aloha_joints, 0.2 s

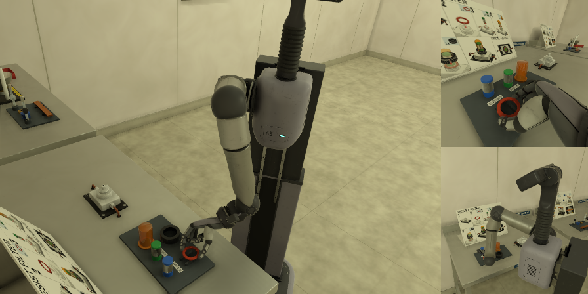R joints 112 -9 19 113 75 69 54, 454 -148 33, 68 -13 -72, -18 -98 0, 27, tips 13 14 105, 13 68 105, 5 37 56, -8 35 50. Torso joints 833. Base. Camera 1086 56 776, -83 -20 -52, -27 96 7
[1.960, -0.155, 0.336, 1.969, 1.315, 1.203, 0.936, 0.33, 0.013, 0.014, 0.105, 0.013, 0.068, 0.105, 0.005, 0.037, 0.056, -0.008, 0.035, 0.050, 0.833, 0.000, 0.000, 0.000]

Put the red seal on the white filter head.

[2.012, -0.142, 0.352, 2.005, 1.332, 1.205, 0.917, 0.14, 0.013, 0.019, 0.104, 0.013, 0.062, 0.105, 0.005, 0.037, 0.056, -0.008, 0.035, 0.050, 0.833, 0.000, 0.000, 0.000]
